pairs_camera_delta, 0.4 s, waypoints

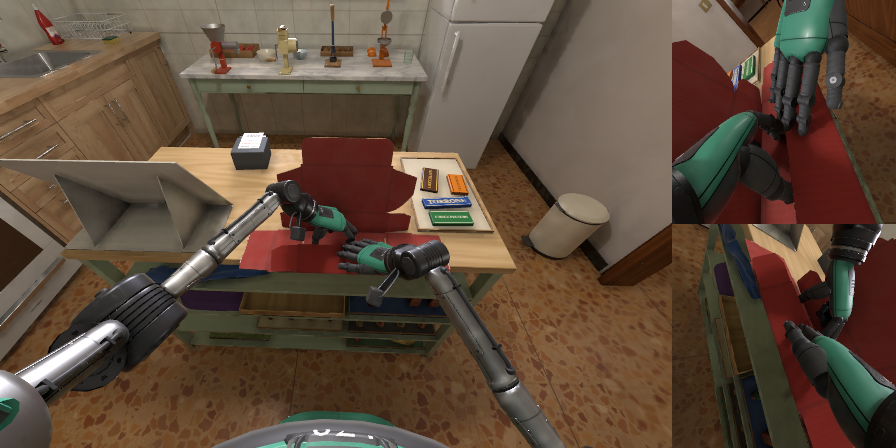R 83 138 632, 7 65 76, -66 -54 52, 31, tips 55 104 74, 27 144 97, 4 155 100, -18 145 98, -41 124 84. L -8 58 707, 1 67 74, -98 15 -13, 79, tips 15 2 125, 24 -92 126, 7 -92 125, -10 -41 65, -21 -39 58. Base. Head 2 45. Camera 1394, 0 -68 -73

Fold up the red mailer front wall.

R: position x=+3 y=+17 z=+11 rotation rx=-4.6 ry=+1.7 rz=-1.4 grip=-15 thumb thumb_x=+0 thumb_y=+0 thumb_z=+0 index index_x=-6 index_y=+1 index_z=-1 middle middle_x=+4 middle_y=-12 middle_z=+12 ring ring_x=+7 ring_y=-13 ring_z=+12 little little_x=+0 little_y=-1 little_z=+0 | L: position x=-2 y=+12 z=+11 rotation rx=-0.6 ry=-0.1 rz=+0.4 thumb thumb_x=+0 thumb_y=-2 thumb_z=+0 index index_x=+0 index_y=+0 index_z=+0 middle middle_x=-1 middle_y=-1 middle_z=+1 ring ring_x=+0 ring_y=+0 ring_z=-1 little little_x=+0 little_y=+0 little_z=+0 | base forward=+0 left=-1 turn_left=+0.0 | head pan=-0.2 tilt=+0.0
